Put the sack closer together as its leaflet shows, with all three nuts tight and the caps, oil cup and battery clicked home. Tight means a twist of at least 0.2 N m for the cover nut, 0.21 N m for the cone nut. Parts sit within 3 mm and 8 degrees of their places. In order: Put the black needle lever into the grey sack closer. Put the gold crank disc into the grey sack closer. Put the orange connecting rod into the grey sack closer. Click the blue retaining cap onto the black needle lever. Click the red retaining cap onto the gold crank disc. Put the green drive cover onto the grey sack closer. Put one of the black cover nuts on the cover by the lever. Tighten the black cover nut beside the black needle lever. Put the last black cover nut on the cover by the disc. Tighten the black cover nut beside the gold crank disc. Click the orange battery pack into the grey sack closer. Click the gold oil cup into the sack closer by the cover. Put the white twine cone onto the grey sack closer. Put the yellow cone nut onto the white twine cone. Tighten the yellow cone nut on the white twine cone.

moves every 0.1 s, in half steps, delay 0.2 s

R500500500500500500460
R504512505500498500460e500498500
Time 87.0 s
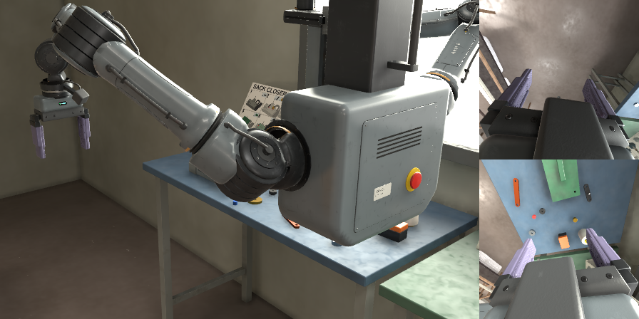C520 R582616633498600499576502565094e648536597 L401606544500600500577500564094e438535480

R511534514500496500460e497496500
R520558525500494500500e494498502
R526576536500492500500e497514515
R529588543500490500460e503532529
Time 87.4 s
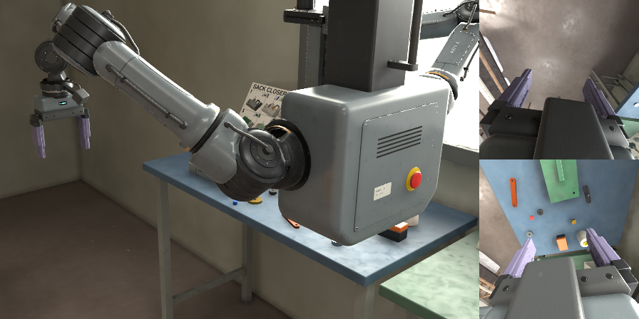C520 R584621635499600499575502566093e648535597 L401606544500600500577500564094e438535480

R529594543501488502460e503542533
R532596543503488500471
R535594544503488500500
R533594545500488500500
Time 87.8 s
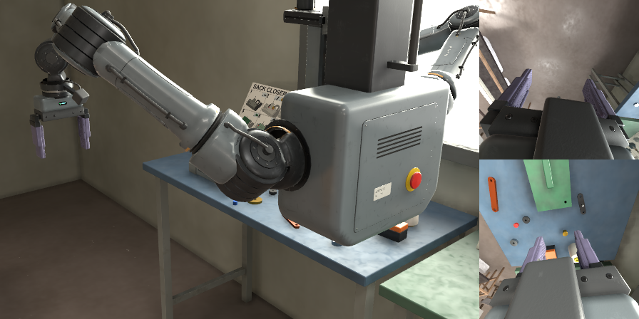C520 R591641644498600498569502572054e647541602 L401606544500600500577500564094e438535480

R532596546500488500500
R527590543503488500500
R523580535503490500500
R518564526500494500500
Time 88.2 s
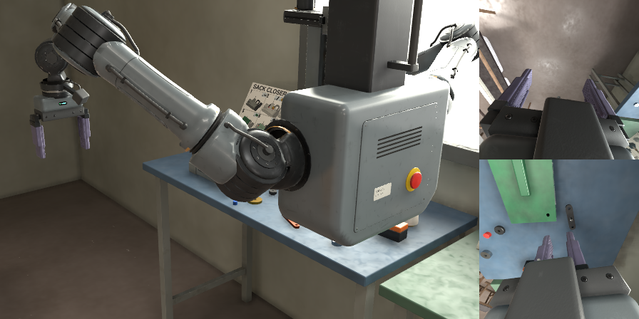C520 R598662654499600498562502578028e646551610 L401606544500600500577500564094e438535480

R511550517500496500500
R506532508
hold
hold
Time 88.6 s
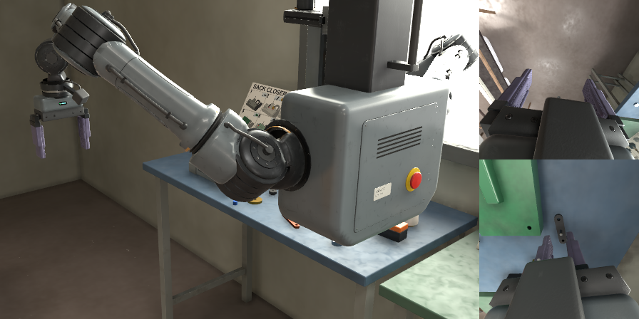C520 R601675659499600498558502581028e643559615 L401606544500600500577500564094e438535480

hold
R500502500
R501512502
R504524502502498499500
R504532502
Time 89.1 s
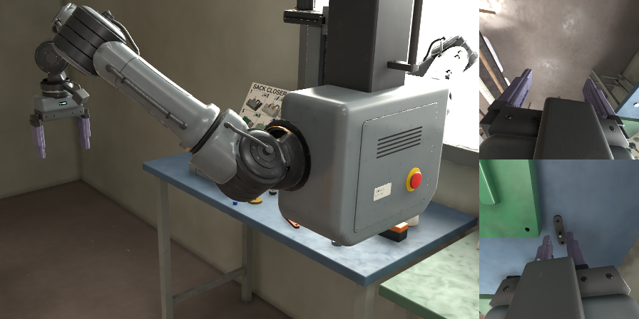C520 R601676659499600499559502581028e643560616 L401606544500600500577500564094e438535480

R503532500
R503528500
R500520500
R498510501
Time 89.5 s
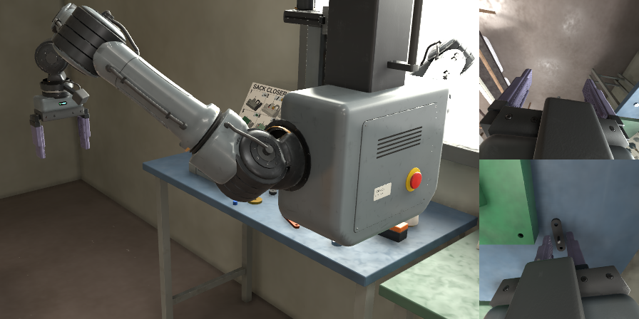C520 R602682659499600499558501582028e642563618 L401606544500600500577500564094e438535480

R498504501
R500500500
hold
R500500500500500500472
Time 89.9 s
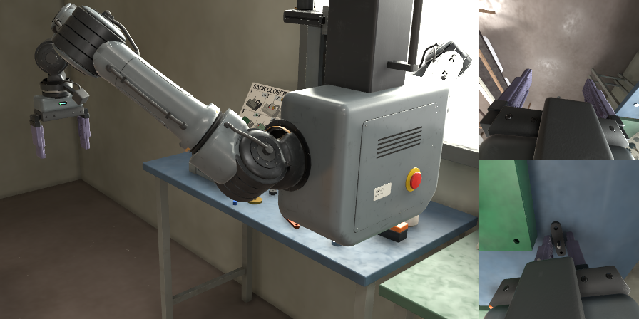C520 R602685659499600499558501582028e641564619 L401606544500600500577500564094e438535480

hold
hold
hold
hold
hold
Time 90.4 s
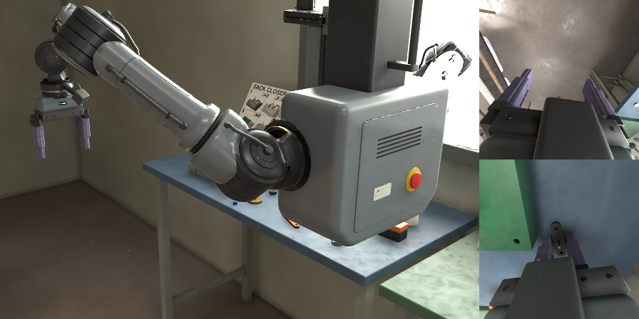C520 R602685659499600499558501582028e641564619 L401606544500600500577500564094e438535480

R500496500
R502480499e503486495
R500460497e510476487
R499440498e515470480
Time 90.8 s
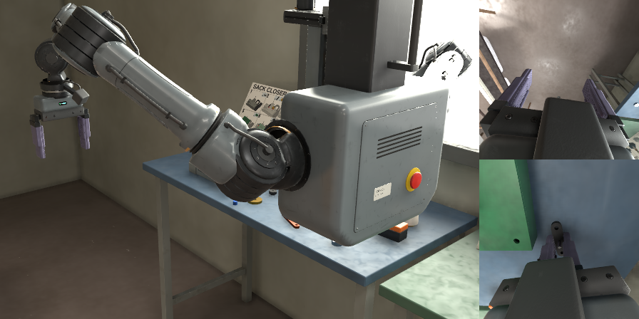C520 R602684659499600499558501582017e641564618 L401606544500600500577500564094e438535480

R500430500e515466478
R498432501e511466478
R501444502e506470482
R502468499
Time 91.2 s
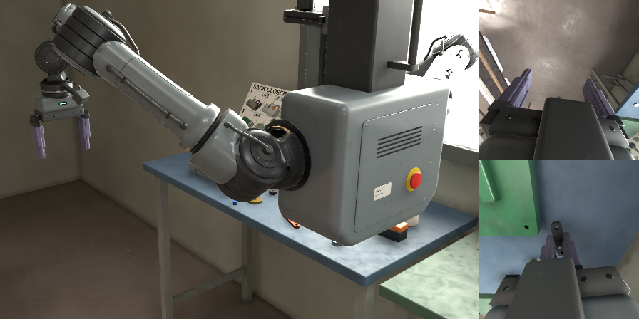C520 R602673659499600500558501582017e644558614 L401606544500600500577500564094e438535480

R500488500
hold
hold
hold
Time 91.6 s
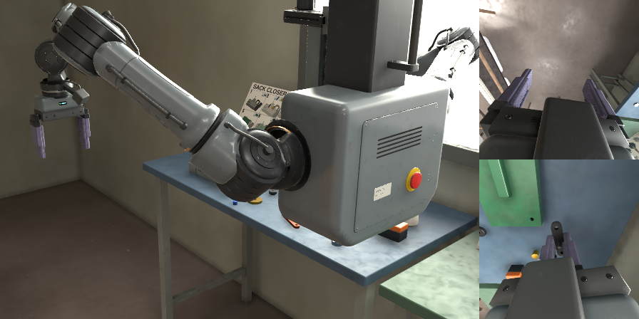C520 R602665659499600499558501582017e645554612 L401606544500600500577500564094e438535480

R500494500 L500494500
R500484500e500486500 L500484500e500484500
R498474501e498472501 L500474500e499472498
R498464501e500464500 L498464501e500462500
R500456500e502460499 L500456500e501460502
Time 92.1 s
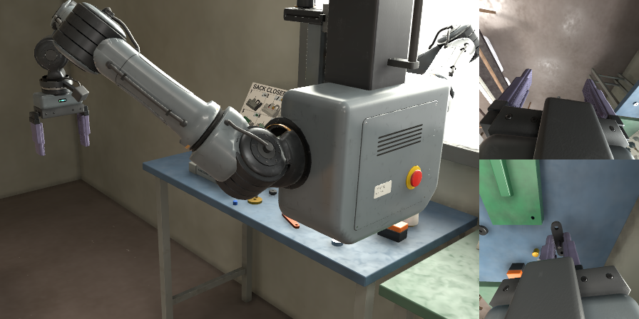C520 R602662659499600499558501582017e645552612 L401603544500600500577500564094e438533480

R500450500e502454496 L501448502e502456503
R500452500e500454497 L501452502e502456503
R500456500e502458499 L500458500e501458502
R500462500e500462500 L500464500e499460498
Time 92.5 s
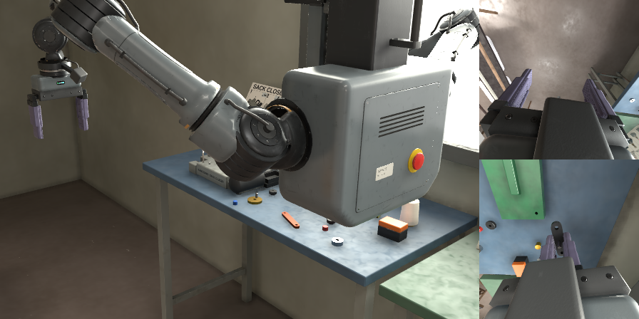C520 R602652659499600499558501582017e645543611 L401593544500600500577500564094e438525480

R500462500e500460500 L500462500e499460498
R500460500e500458500 L500460500e500460500
R500456500e502458499 L500456500e500460500
R500460500e500460500 L500460500e500460500
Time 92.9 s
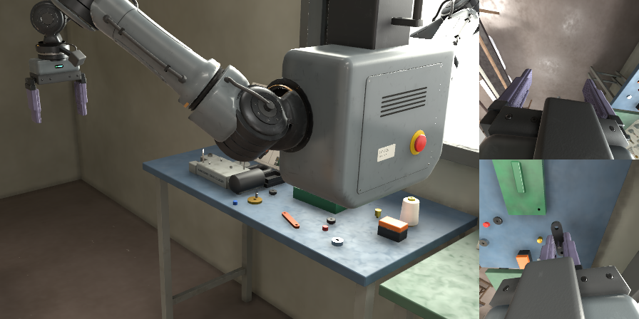C520 R602643659499600499558501582017e645534611 L401585544500600500577500564094e438515480

R500462500e500460500 L500462500e500460500
R500462500e500462500 L500462500e500460500
R500460500e500460500 L500460500e500460500
R500460500e500460500 L500462500e500460500
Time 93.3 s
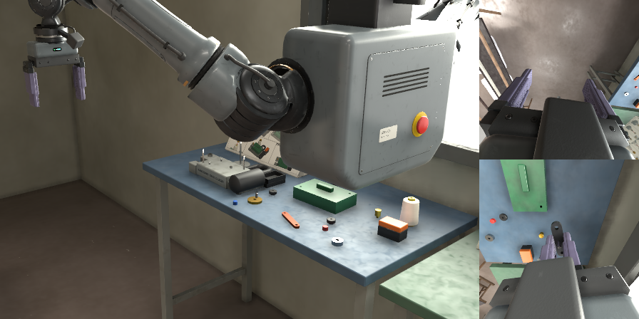C520 R602634659499600499558501582017e645525611 L401576544500600500577500564094e438507480

R500458500e500460500 L500460500e500460500
R500462500e500460500 L500460500e498462501
R500460500e500460500 L500460500e500460500
R500462500e500460500 L500462500e500460500
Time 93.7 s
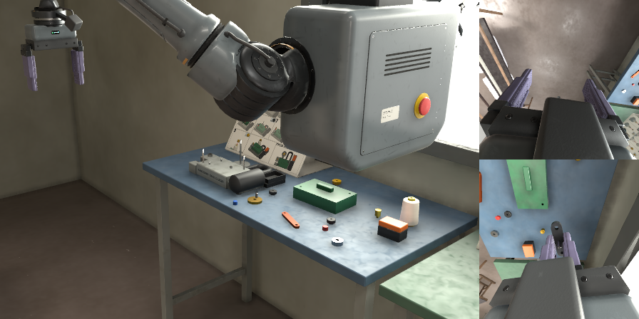C520 R602625659499600499558501582017e645517611 L401567544500600500577500564094e438498480

R500462500e500462500 L501462502e500462500
R501466502e500464503 L500466500e497464500
R501474502e498468504 L500476500e495468497
R500488500e500482503 L500488500e496482498
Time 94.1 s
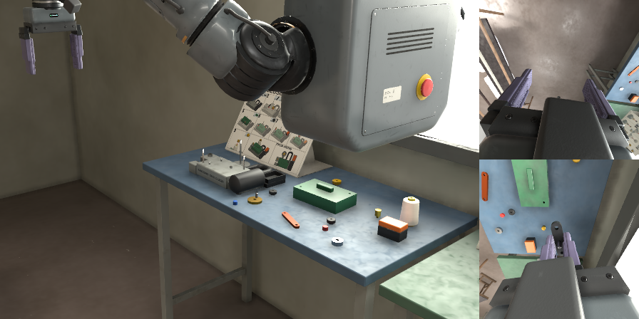C520 R602617659499600499558501582017e645508611 L401558544500600500577500564094e438489480

hold
hold
hold
hold
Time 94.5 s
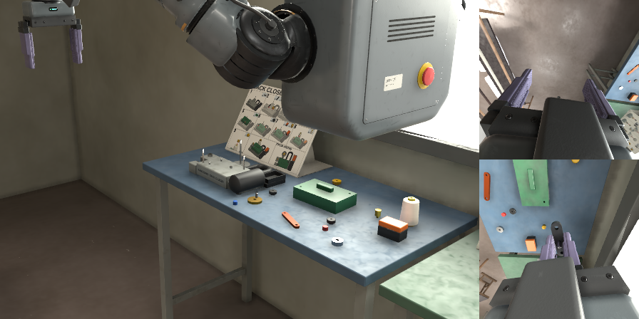C520 R602615659499600499558501582017e645504612 L401556544500600500577500564094e437485480

hold
R500498500 B500500502
B500499508
B501497516
B501495524
